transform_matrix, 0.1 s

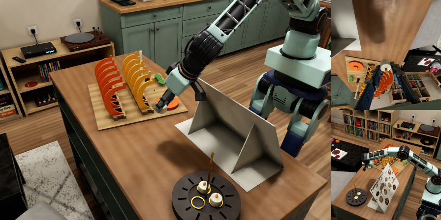R 704 -43 225, 15 -50 -85, 94 34 -4, 33. Base. Camera 1099 568 716, -45 -68 -58, -83 55 0
matrix: -0.312 0.939 0.147 0.704 0.793 0.343 -0.504 -0.043 -0.524 -0.041 -0.851 0.225; gripper: 0.033
base: 0.000 0.000 0.000

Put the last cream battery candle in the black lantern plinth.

matrix: -0.300 0.937 0.178 0.728 0.751 0.347 -0.561 -0.006 -0.588 -0.035 -0.808 0.222; gripper: 0.000
